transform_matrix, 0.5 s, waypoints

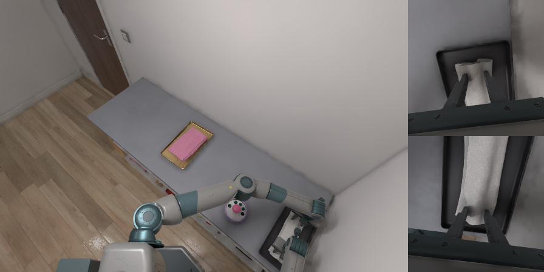R 668 159 31, 0 0 -100, 77 -64 0, 41. L 800 319 33, 3 4 -100, 77 -64 0, 41. Base. Camera 302 42 1283, -1 56 -83, 100 0 -1
right matrix: 0.636 0.771 0.002 0.668 0.771 -0.636 0.000 0.159 0.002 0.002 -1.000 0.031; gripper: 0.041
left matrix: 0.639 0.769 0.033 0.800 0.768 -0.640 0.037 0.319 0.050 0.002 -0.999 0.033; gripper: 0.041
base: 0.000 0.000 0.000

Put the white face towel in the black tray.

right matrix: 0.636 0.771 -0.003 0.668 0.771 -0.636 0.000 0.158 -0.002 -0.002 -1.000 0.030; gripper: 0.047
left matrix: 0.638 0.769 0.038 0.800 0.768 -0.639 0.042 0.320 0.057 0.003 -0.998 0.032; gripper: 0.047
base: 0.000 0.000 -0.001
